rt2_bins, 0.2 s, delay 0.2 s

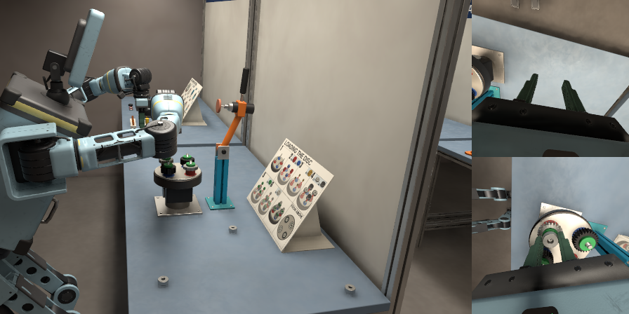R 487 63 212, 1 1 -100, 95 31 1, 29. L 445 327 254, 0 -1 -100, 13 99 -1, 48. Base. Camera 118 -1413 719, 39 86 -32, 92 -39 6

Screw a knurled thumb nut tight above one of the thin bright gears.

0 128 128 128 129 127 68 198 128 128 128 128 128 128 143 128 128 128
